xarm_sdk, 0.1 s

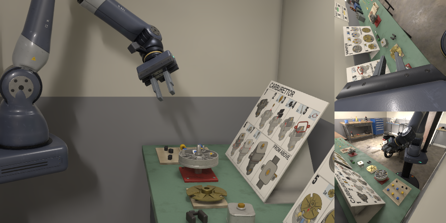R 367 -282 1080, -23 -74 -64, -59 62 -51, 27. Camera -357 -1246 1276, 59 78 -20, 80 -60 2
arm.set_servo_cartesian([366.5, -282.1, 1080.0, -141.5, -35.5, -161.3])
arm.set_gripper_position(209)

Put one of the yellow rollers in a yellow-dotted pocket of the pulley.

arm.set_servo_cartesian([394.0, -267.0, 1061.1, -143.0, -20.6, -164.6])
